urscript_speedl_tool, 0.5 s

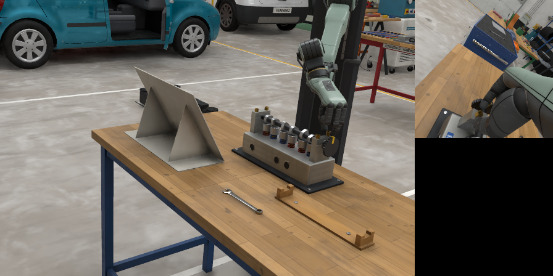R 425 501 1494, -1 100 0, 43 0 -90, 9, tips 20 36 148, 21 76 150, 8 52 89, -14 48 79. Base. Camera 1549, 2 35 94, 100 -7 0

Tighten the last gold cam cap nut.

speedl(in_tool([0.000, 0.001, 0.005, 0.00, -0.01, -1.11]), a=5)
rq_move(236)
set_thumb([0.000, 0.000, 0.000])
set_index([0.000, 0.000, 0.000])
set_middle([0.000, 0.000, 0.000])
set_ring([0.000, 0.000, 0.000])
set_base([0.000, 0.000, 0.000])
